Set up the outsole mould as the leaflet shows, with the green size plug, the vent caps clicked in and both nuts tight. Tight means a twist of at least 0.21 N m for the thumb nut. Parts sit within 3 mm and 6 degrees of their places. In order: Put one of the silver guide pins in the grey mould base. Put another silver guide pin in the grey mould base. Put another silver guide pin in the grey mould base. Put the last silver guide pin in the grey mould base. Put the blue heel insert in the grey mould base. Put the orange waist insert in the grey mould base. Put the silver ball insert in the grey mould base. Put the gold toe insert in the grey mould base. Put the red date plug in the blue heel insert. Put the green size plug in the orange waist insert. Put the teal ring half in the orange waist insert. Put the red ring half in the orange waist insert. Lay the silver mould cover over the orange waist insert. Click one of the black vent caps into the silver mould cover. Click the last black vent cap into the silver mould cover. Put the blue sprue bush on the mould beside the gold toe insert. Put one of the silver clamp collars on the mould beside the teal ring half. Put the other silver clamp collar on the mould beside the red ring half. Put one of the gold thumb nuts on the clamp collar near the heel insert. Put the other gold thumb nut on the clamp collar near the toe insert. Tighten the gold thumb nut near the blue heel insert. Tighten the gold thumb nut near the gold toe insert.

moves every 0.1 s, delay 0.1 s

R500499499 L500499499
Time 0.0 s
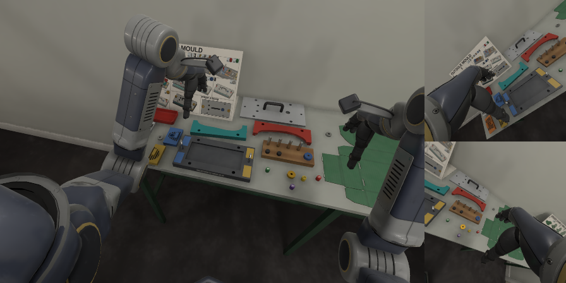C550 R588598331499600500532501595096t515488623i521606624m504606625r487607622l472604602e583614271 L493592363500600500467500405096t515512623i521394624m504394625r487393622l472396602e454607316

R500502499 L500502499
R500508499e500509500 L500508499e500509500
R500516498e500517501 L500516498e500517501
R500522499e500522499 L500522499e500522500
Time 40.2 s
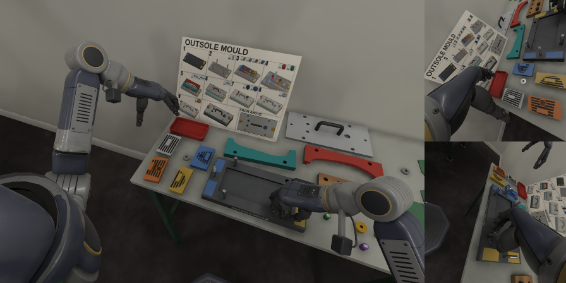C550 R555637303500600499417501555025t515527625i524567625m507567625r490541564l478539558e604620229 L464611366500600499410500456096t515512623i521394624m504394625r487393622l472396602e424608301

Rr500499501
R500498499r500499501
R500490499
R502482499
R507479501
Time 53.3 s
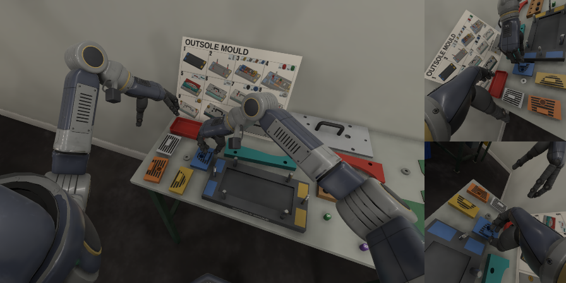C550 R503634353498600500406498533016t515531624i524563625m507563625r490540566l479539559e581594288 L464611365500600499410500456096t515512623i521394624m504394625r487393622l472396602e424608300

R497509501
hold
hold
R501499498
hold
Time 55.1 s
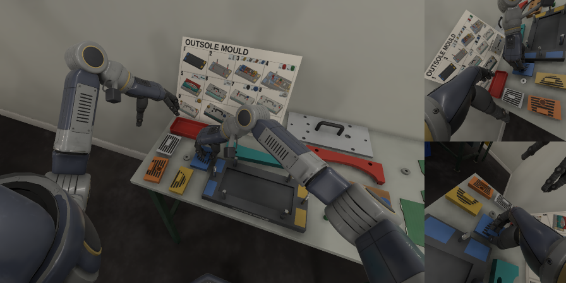C550 R502644354497600500405497532010t515535625i524560626m506560626r490540566l479539560e576598287 L464611365500600499410500456096t515512623i521394624m504394625r487393622l472396602e424608301

Rt503525489i498489495m499488494r500500497l501500497
Rt504534482i497483492m499483491
Rt504533484r500500497
Ri497483493r500500497l501500497
hold
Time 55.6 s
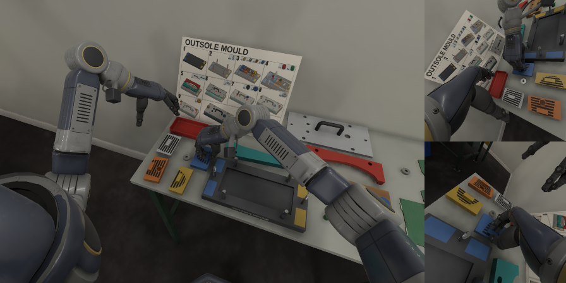C550 R502644354497600500405497532007t515537624i524559625m506560625r490540563l479539557e576597288 L464611365500600499410500456096t515512623i521394624m504394625r487393622l472396602e424608301

Rt504532484r500500497
Rr500500497l500500498
hold
Rr499501497l500501498
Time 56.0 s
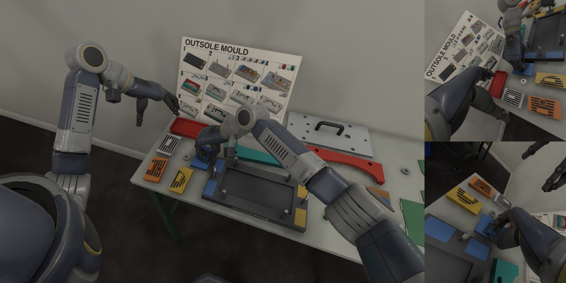C550 R502644354497600500405497532007t515537624i524559625m506560625r491540559l479539553e576597288 L464611365500600499410500456096t515512623i521394624m504394625r487393622l472396602e424608301

R501498499
R501495499
R500490499r500501499l500501499
R500486499
hold
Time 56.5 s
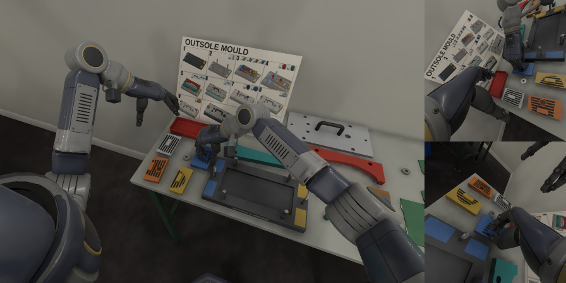C550 R502642354497600500405498532007t515537624i524559625m506560625r490541557l479540552e577597287 L464611365500600499410500456096t515512623i521394624m504394625r487393622l472396602e424608300

R501495498r500501499l500501500
hold
hold
R500488499
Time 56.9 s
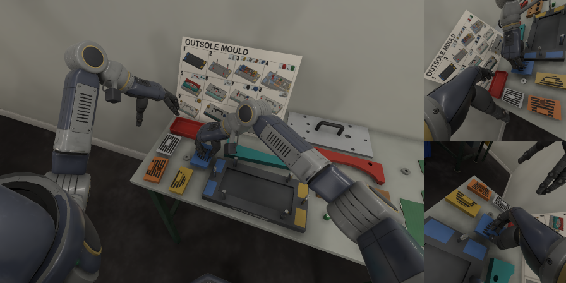C550 R502640354497600500405497532007t515537624i524559625m506560625r490542556l478542551e577596288 L464611365500600499410500456096t515512623i521394624m504394625r487393622l472396602e424608300

R502476497e506490504
R506466493501500501500e513488503
R511461487501500500500
R518462480502500499500
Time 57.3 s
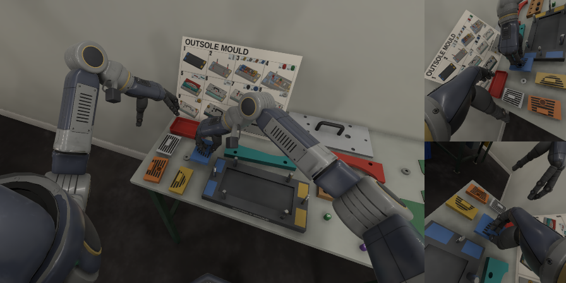C550 R503631353497600501405497532007t515537624i524559625m506560625r490542556l478542551e580593289 L464611365500600499410500456096t515512623i521394624m504394625r487393622l472396602e424608300

R524469473503500499500
R528480468503500500500
R531492466502500499500
R531506466502500499500e528516471
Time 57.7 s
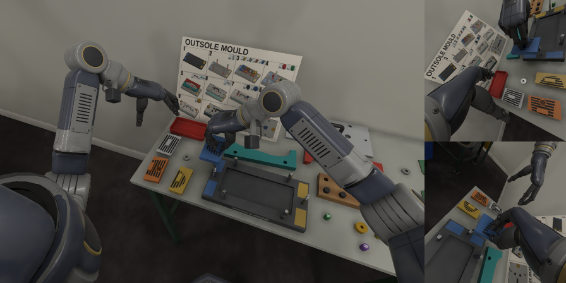C550 R513618343498600505405496532007t515538624i524559625m506560625r490542556l478542551e592593284 L464611365500600499410500456096t515512623i521394624m504394625r487393622l472396602e424608300

R528518469502500499500e524520467
R520527477e514522469
R512531485501500500500e505521475
R506527492
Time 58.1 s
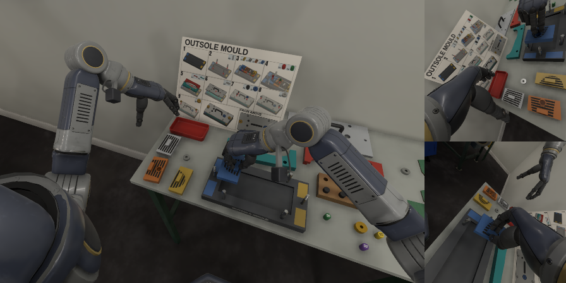C550 R524625331499600508406496533007t515538624i524559625m506560625r490542556l478542551e602602271 L463611365500600499410500456096t515512623i521394624m504394625r487393622l472396602e424608301

R503518496
R502509498
hold
hold
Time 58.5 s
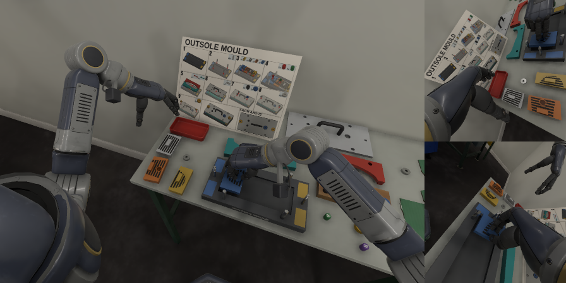C550 R526634329499600509405496532007t515538624i524559625m506560625r490542556l478542551e602607265 L464611365500600499410500456096t515512623i521394624m504394625r487393622l472396602e424608301

hold
hold
R501503498
R502508498
R502508498
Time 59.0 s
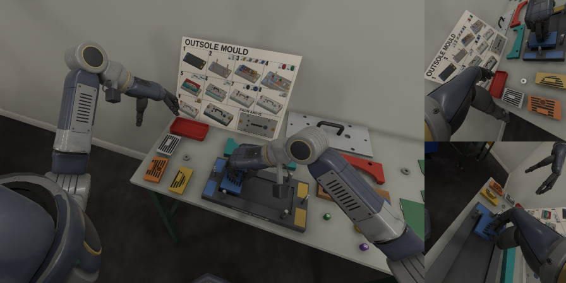C550 R526635329499600509405497532007t515538624i524559625m506560625r490542556l478542551e602608264 L464611365500600499410500456096t515512623i521394624m504394625r487393622l472396602e424608301

R501504499
R501503499
R501503499
R500501497
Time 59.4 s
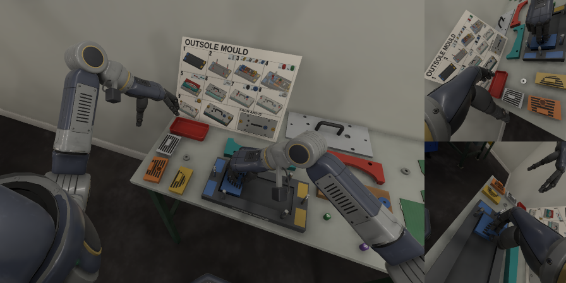C550 R527638329499600509405496532007t515538624i524559625m506560625r490542556l478542551e602609263 L464611365500600499410500456096t515512623i521394624m504394625r487393622l472396602e424608301

R499500495
R499500497497500501500
R500501500495500502500
R500501501495500502500
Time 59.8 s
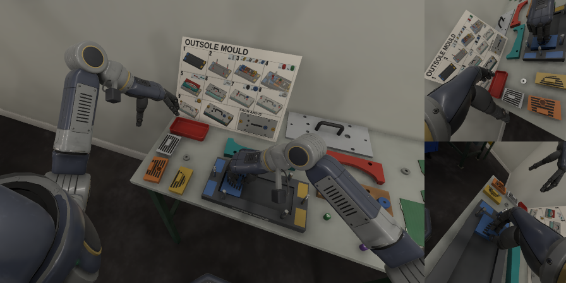C550 R527639328499600507406497533007t515538624i524559625m506560625r490542556l478542551e601610263 L463611365500600499410500456096t515512623i521394624m504394625r487393622l472396602e424608301

R499500501496500502500
R497500502
R495500502499500500500
hold
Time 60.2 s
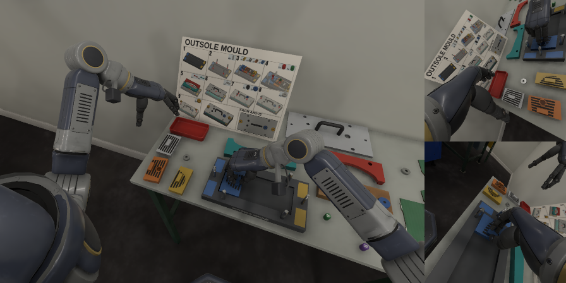C550 R526640329497600501406496533007t515538624i524559625m506560625r490542556l478542551e600609265 L463611365500600499410500456096t515512623i521394624m504394625r487393622l472396602e424608301

R500500499
hold
hold
R501500499
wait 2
R501501499t503517494i499491497m500492497
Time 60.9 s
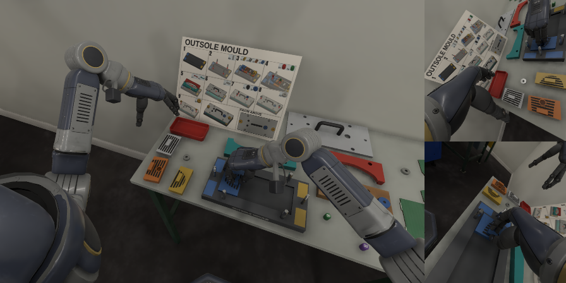C550 R525640329497600500406497533007t515538624i524559625m506560625r490542556l478542551e600608266 L464611365500600499410500456096t515512623i521394624m504394625r487393622l472396602e424608301

Rt499500500i500499500m500499500
Rt500498500i500501500m500501500
Rt500498500i499503500m500503500
Rt500497500i500504500m500504500
Rt500492500i500507500m500507500r500499502l500499501
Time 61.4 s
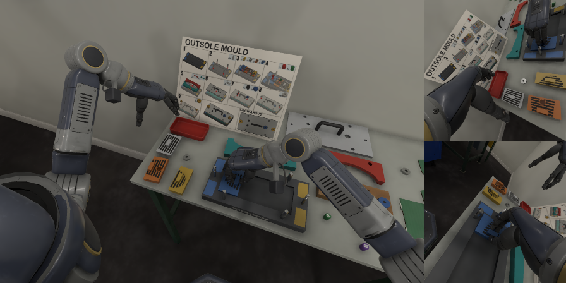C550 R525640329497600500406497533012t515535624i523561625m506562625r490542556l478542551e600609266 L464611366500600499410500456096t515512623i521394624m504394625r487393622l472396602e424608301

Rt500491500i500508500m500507500r500497503l500500503
Rt500495500i500508500m500507500r500499506l500498505
Ri500506500r500499504l500499503
Ri500504501r500500503l501497504
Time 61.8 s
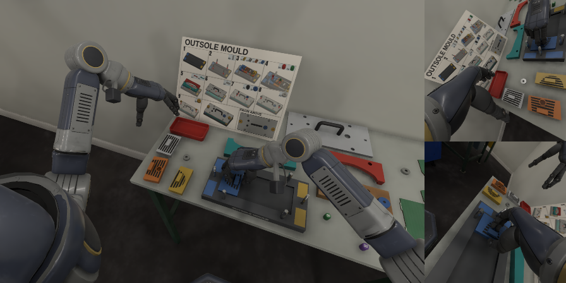C550 R525640329497600500406497533027t515527624i523569625m506569625r490540561l478540555e600609266 L464611365500600499410500456096t515512623i521394624m504394625r487393622l472396602e424608301

Rr500500502l501499503
Rm500501501r500500502l501499503
Ri501501501m500497501r500500502
Rm500495500r500500502l500500501
Rm500495500r500500502
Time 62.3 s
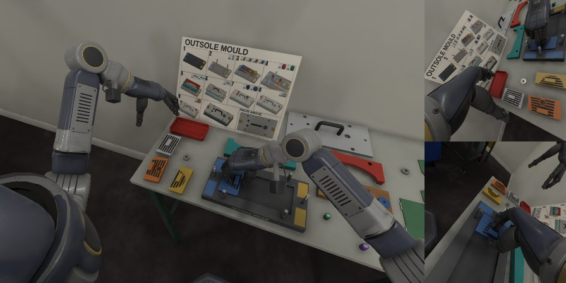C550 R525640329496600500406497533028t515527624i524571626m506570626r490540564l479539559e600609266 L464611366500600499410500456096t515512623i521394624m504394625r487393622l472396602e424608301

R501495498i500499500m500496500 L499502495500503499500t500492501i500508501m500508500r500508500l500506503
R502485498m500499500 L497508489501509499500t500493502i500507502m500501500r500506500l500504502
R510473497500502500500i500497500e510489503 L494512484501514499500t500482503i500509502m500507500r500508500l500505503e494504489
R524467494500505500500i500496500e517488496 L492512480501517499500t500493500i500506500m500506500l500501501e486499486
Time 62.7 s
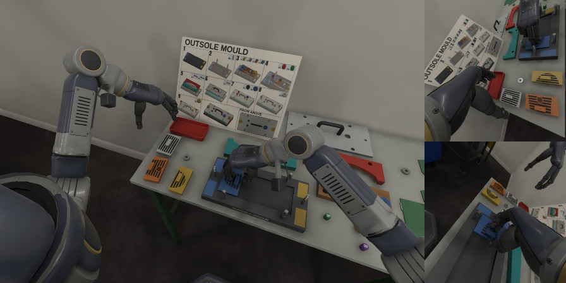C550 R526635329497600500406497533026t515527624i524570626m506566625r490540566l479539559e600608266 L463613363501600500407501464091t515505625i521401626m504397625r488399622l472400605e424609299

R536467491500508500500 L491511478500518498500t500492499i500509499m500512500r500512500l500505503e481496485
R543472489500510500500 L491512477500518498500t500496498i500507499m500512500r500512500l501508504e480494486
R548478490500511499500 L491514477500519498500t500492499i500509499m500512500r500512500l501509504e481493486
R550481490499511499500 L491517478500519498500t500491500i500510500m500512500r500506500l501510502e483493486
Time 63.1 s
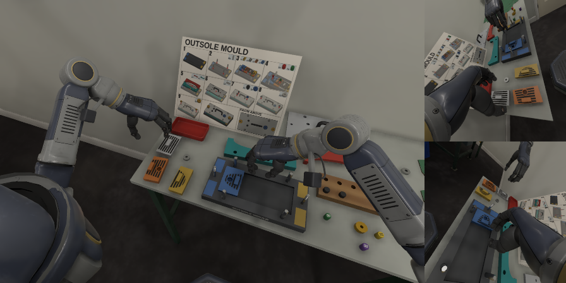C550 R542622326497600501411497545024t515527624i524566626m506566625r490540566l479539559e609604261 L459619354503600500400503491068t515494624i521411625m504411625r488412622l472407608e417609292

R551483489499511499500 L491522480500518499500t500488500i500507500m500503500r500504500l500507501e484493486
R551485488499511499500 L492528480500516499500t500498500i500503500m500502500r500503500l500502500e486494485
R551487489499511500500 L494528484499512499500t500493499i500505499m500504499r500504500l500503500e491497488
R551489489500511500500 L496524491499507499500t501480496i500513498m500509498l500503500e498502493
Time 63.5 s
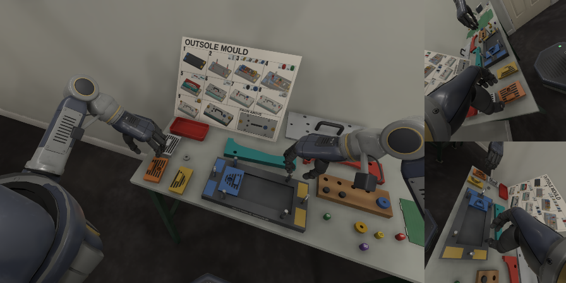C550 R565615322498600501420498560024t515527624i524566626m506566625r490540566l479539559e617603250 L455630345505600499402505517051t515485624i521420625m504418625r488418622l473415609e410606285

R552490489500512499500 L499516497t500497500i500502500m500501500
R551490489499512499500 L500506499t500507501i500496501m500498501
R551491489499511499500 Lm500497501
R552493488499511499500e508494480
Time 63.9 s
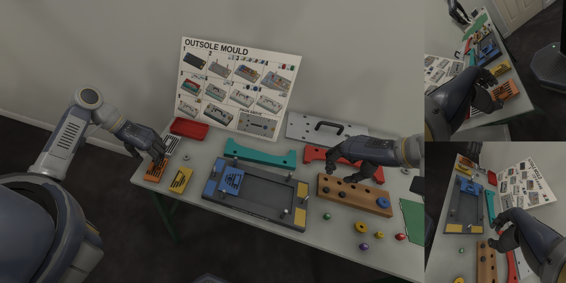C550 R587611318498600501432498573024t515527624i524566626m506566625r490540566l479539559e621602239 L455636344506600498402507521045t515481624i521423625m504421625r488420622l473418609e409607283

R552494488499512499500e507493480 L500499499
R551495488499512500500e506494483
R549498489500511500500e504495487
R545500490500510499500e504495488
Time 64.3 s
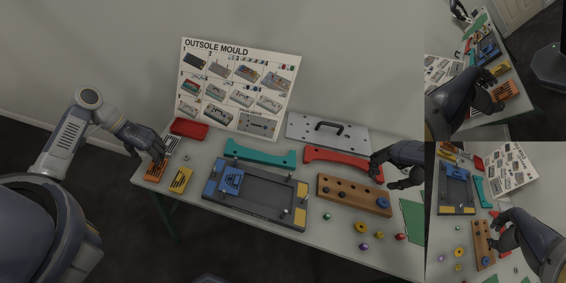C550 R610609314499600500446499584024t515527624i524566626m506566625r490540566l479539559e624600231 L455636344506600498402506521049t515485624i521421625m504421625r488420622l473418609e409607283

R535502492499508499500
R523504494500505499500
R513504497500503499500
R505502498
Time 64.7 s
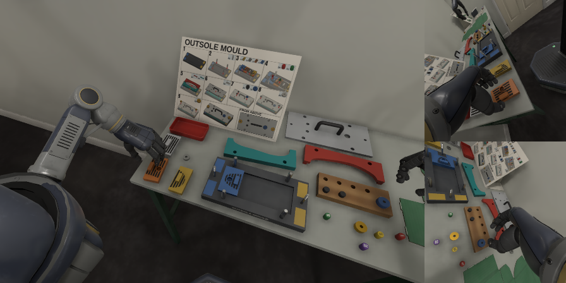C550 R624610311499600500455500589024t515527624i524566626m506566625r490540566l479539559e624599226 L455636344506600498402506521049t515485624i521421625m504421625r488420622l473418609e409607283

hold
R499500499
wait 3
R499499500 L499500499
R498499500
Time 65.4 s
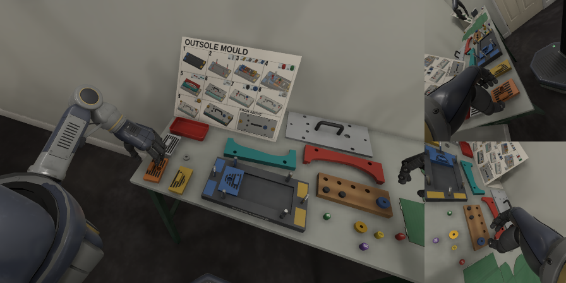C550 R625611311500600499456501590024t515527624i524566626m506566625r490540566l479539559e624599226 L455636344506600498402506521049t515485624i521421625m504421625r488420622l473418609e409607283

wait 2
R500500499
Li500499500
Lt500503501i500496501m500498501r500501500
Lt500511501i501487501m500491501r500515494l501507500
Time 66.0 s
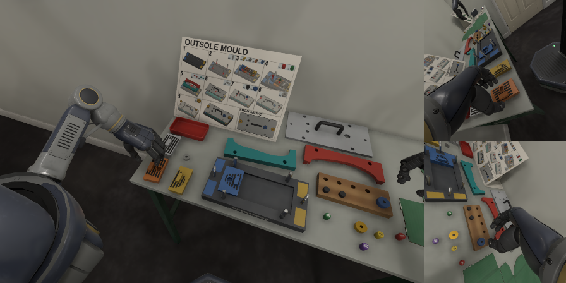C550 R624611311500600499456501590024t515527624i524566626m506566625r490540566l479539559e624599226 L454636344506600498402506521049t515485624i521421625m504421625r488420622l473418609e409607283

Lt500520500i502481500m501482501r501533477l503526492
Lt500522498i502482499m502478500r502536458l506540473
Lt500516498i502489499m502482499r502521456l504533457
Li501493498r501507472l503516461
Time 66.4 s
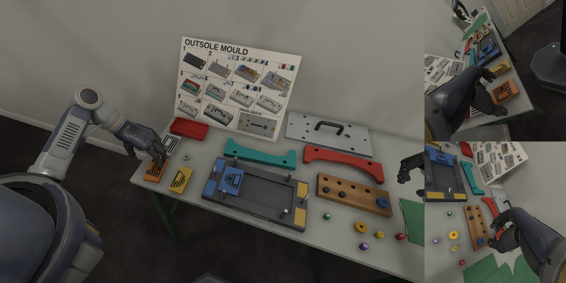C550 R624611311500600499456501590024t515527624i524566626m506566625r490540566l479539559e624599226 L454636344506600498402506521086t515504625i523401626m505404627r489453598l476446600e409607283

Lt500503499l501503480
Li500497499l501500495
Lt500492501i500502500m500504500r500500496l500499496
L500501500i500503500m500505500l500499497
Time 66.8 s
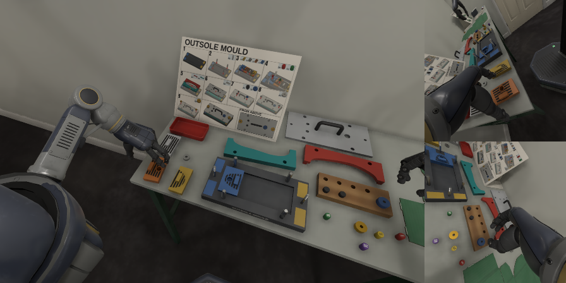C550 R624611311500600499456501590024t515527624i524566626m506566625r490540566l479539559e624599226 L454636344506600498402506521096t515512623i523398625m506394626r490460570l479462563e409607283

L500503500t500489501i500508500m500508500
L501504500t500488500i500511500m500511500
L501503500t500488500i500511500m500511500
L501503499t500487500i500511500m500512500
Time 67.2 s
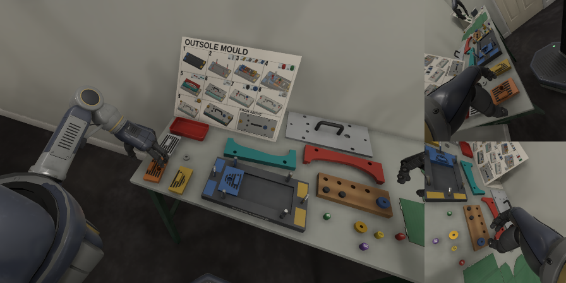C550 R624611311500600499456501590024t515527624i524566626m506566625r490540566l479539559e624599226 L455637344506600498402506521080t515499624i523406626m506403626r490460567l479461560e410607283

L501503499t500485500i500511500m500512500
L501503500t500486500i500511500m500512500
L501504500500501500500t500489500i500512500m500512500
L500506499t500491500i500512500m500512500
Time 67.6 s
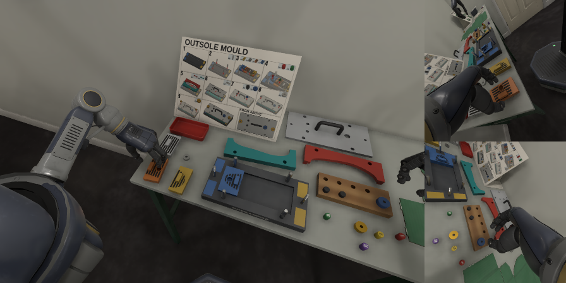C550 R624611311500600499456501590024t515527624i524566626m506566625r490540566l479539559e624599226 L455638344506600498402506521048t515482624i523420626m506418626r490460567l479461560e410608283

L500508499t500491500i500513500m500513500
L500511499t500493500i500506500m500511500
L500512499t500497500i500505500m500506500
L500507499t500499499i500503499m500502499
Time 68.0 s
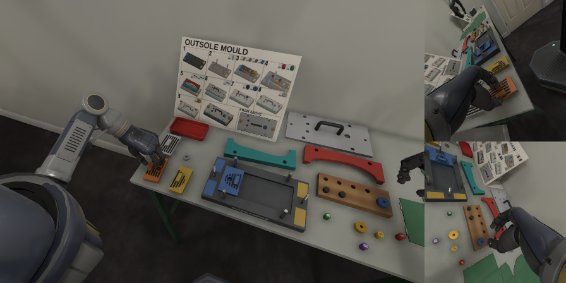C550 R624611311500600499456501590024t515527624i524566626m506566625r490540566l479539559e624599226 L455642344506600498403506522022t515471625i523435626m506434626r490460567l479461560e411609282

Lt501490497i500508498m500505498r500500498l500500498
Lt500496499i500503499m500503499r500500499l500500499
Lt501487496i499506498m500507497r500499498l500500498
Lt502481493i498509497m500509496r500500497l501499497
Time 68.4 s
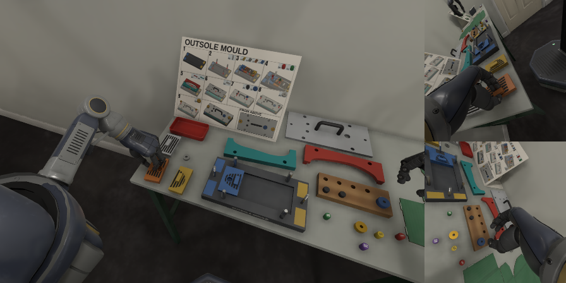C550 R624611311500600499456501590024t515527624i524566626m506566625r490540566l479539559e624599226 L455644344506600498403506521012t516466623i524440624m506439624r490460565l478461559e412610282

Lt502478491i498511496m500510496
Li499511496m499510496r500500497l501499498
Lt502479491i499512496m499510496r500500497l501499498
Lm499511495l500500498
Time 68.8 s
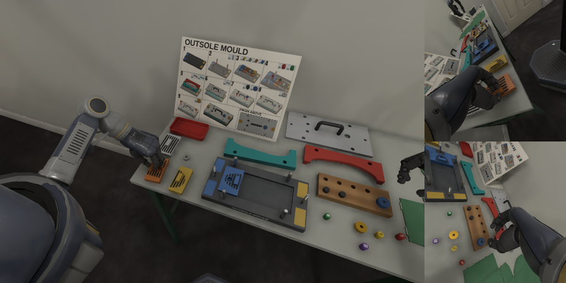C550 R624611311500600499456501590024t515527624i524566626m506566625r490540566l479539559e624599226 L455644344506600498403506522008t516464622i523441624m506441624r490460562l479460556e412610282

Lr500499497l500500498
Lt502478491l500500498
Lm499510496r500499497l500499498
hold
hold
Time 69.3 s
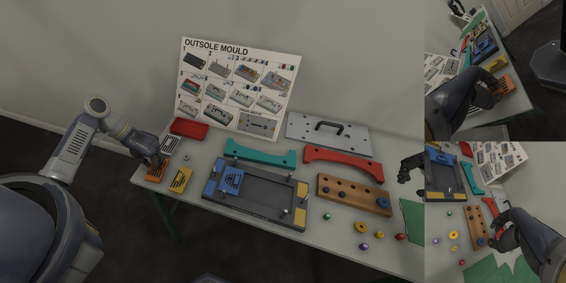C550 R624611311500600499456501590024t515527624i524566626m506566625r490540566l479539559e624599226 L455644344506600498403506521008t516464623i524441624m506441624r490459558l478459553e412610282

L500497499r500499499l500499499
L500494499
L499491499
L500489499i497512495m500511494r500499499
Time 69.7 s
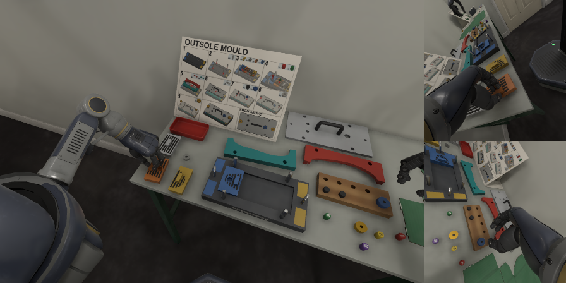C550 R624611311500600499456501590024t515527624i524566626m506566625r490540566l479539559e624599226 L455643344506600498403506521008t516463623i524441625m505441624r490458557l478458551e412610282

L500492499
L500496499
hold
hold
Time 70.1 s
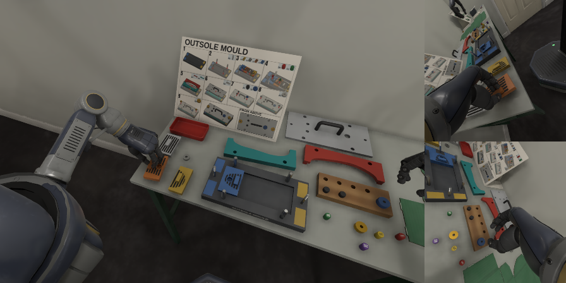C550 R624611311500600499456501590024t515527624i524566626m506566625r490540566l479539559e624599226 L455640344506600498403506522007t516463623i522441625m506441624r490457556l478458551e411609283

L504488498e497495503
L510476496501500500500e496492506
L523472494501501500500e500494509
L536473491501502499500e504498513
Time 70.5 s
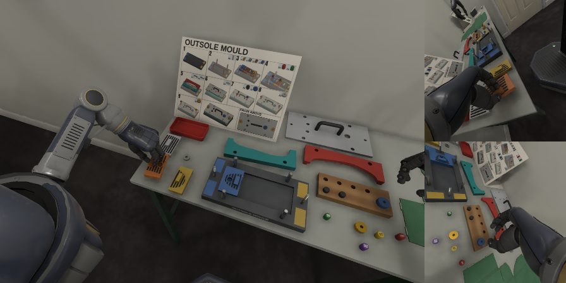C550 R624611311500600499456501590024t515527624i524566626m506566625r490540566l479539559e624599226 L458636344506600499403506522007t516463623i522441625m506441624r490457556l478458551e410607283

L545477489502502499500e508500515
L549482488502502499500e511501516
L550486486501502499500e513500518
L550488486501502499500e514500519
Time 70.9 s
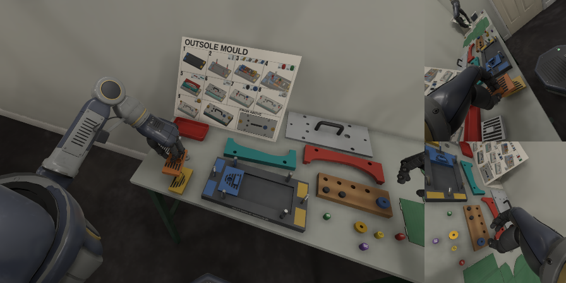C550 R624611311500600499456501590024t515527624i524566626m506566625r490540566l479539559e624599226 L476626340506600501403506525007t516463623i522441625m506441624r490457556l478458551e413607290

L550491486502502499500e517500520
L550495486502502499500e519500521
L551498486502502499500e521500521
L550500487502502499500t501479491i499513495m500510495e524500521
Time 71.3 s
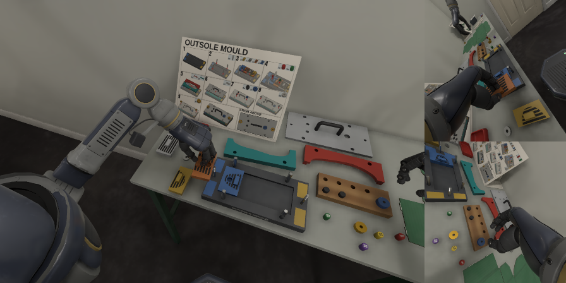C550 R624611311500600499456501590024t515527624i524566626m506566625r490540566l479539559e624599226 L499622335506600503404506528007t516463623i522441625m506441624r490457556l478458551e420607299

L549504487502502498500e525501519
L547509487502502498500e526502516
L542515488502502499500e525504512
L536519490e522506506
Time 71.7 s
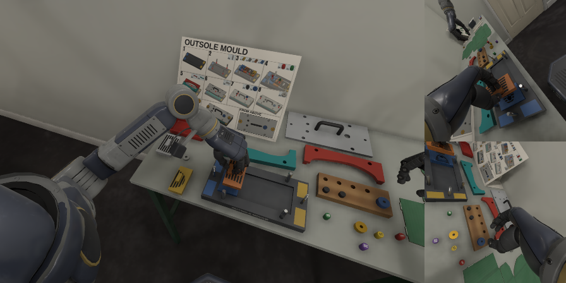C550 R624611311500600499456501590024t515527624i524566626m506566625r490540566l479539559e624599226 L521624330508600505405506531007t515463623i523441624m506441624r490457556l478458551e431607308

L523520494501501499500e514507500
L510518497
L501510499
hold
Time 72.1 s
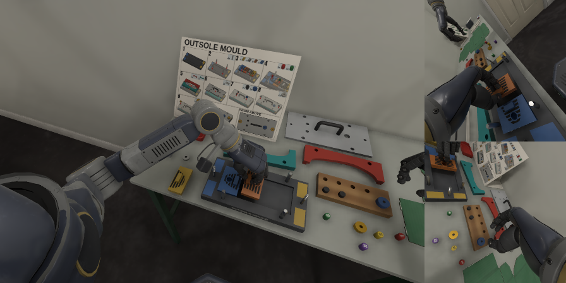C550 R624611311500600499456500590024t515527624i524566626m506566625r490540566l479539559e624599226 L532633327508600506406505533007t515463623i523441624m506441624r490457556l478458551e437609309

hold
L499499500
hold
R499499499
L499499499
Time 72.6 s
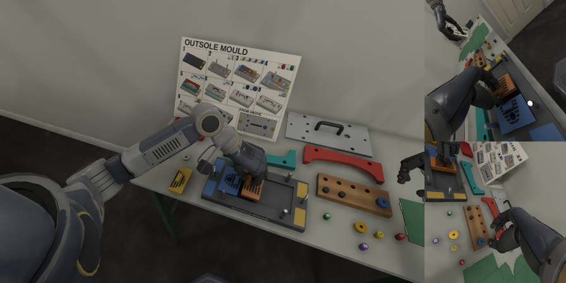C550 R624611311500600499456500590024t515527624i524566626m506566625r490540566l479539559e624599226 L532634327508599506406506533007t515463623i523441624m506441624r490457556l478458551e437610308

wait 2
L499502500499500498500
L498505501
L497506501499499497500
L497505500499499497500
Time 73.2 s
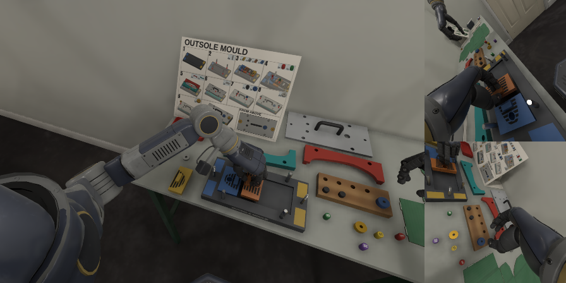C550 R624611311500600499456500590024t515527624i524566626m506566625r490540566l479539559e624599226 L532636328510599505406508533007t515463623i523441624m506441624r490457556l478458551e437611307

L498504500
L499504499
L499504499
L499503499
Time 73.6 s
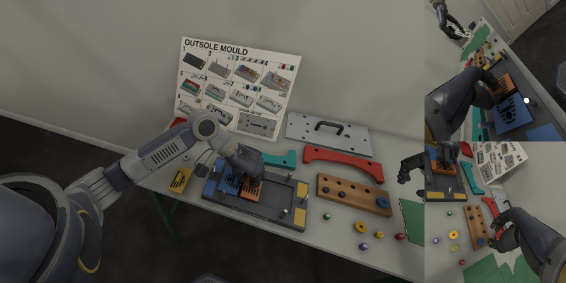C550 R624611311500600499456500590024t515527624i524566626m506566625r490540566l479539559e624599226 L532638328512599504406510532007t515463623i523441624m506441624r490457556l478458551e436613304

L498502498t502479492m499511495
L498501496499500500500
L499500498497500501500
L500501500495500502500
